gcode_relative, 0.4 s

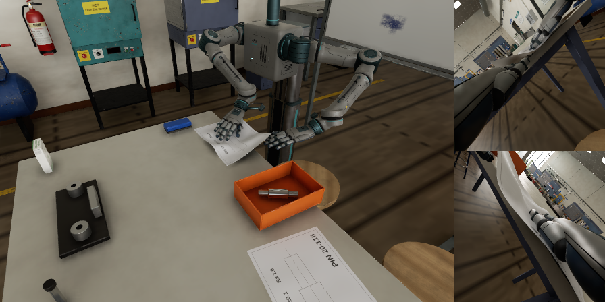R 495 245 836, 32 6 -95, 84 45 31, 26, tips 55 104 74, 27 140 92, 4 150 97, -17 142 93, -40 120 81. L 385 452 843, 31 -16 -94, -84 41 -35, 26, tips 56 -104 74, 27 -141 91, 4 -150 97, -17 -142 92, -40 -120 81. Camera 1102 1032 1492, -48 -65 -59, -80 60 -2

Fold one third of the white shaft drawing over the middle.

T1 G91 G1 X0.0 Y0.0 Z0.0 A0.0 B0.0 C0.0 S10.5
T2 G91 G1 X45.6 Y-5.4 Z-0.9 A0.0 B0.0 C0.0 S26.1
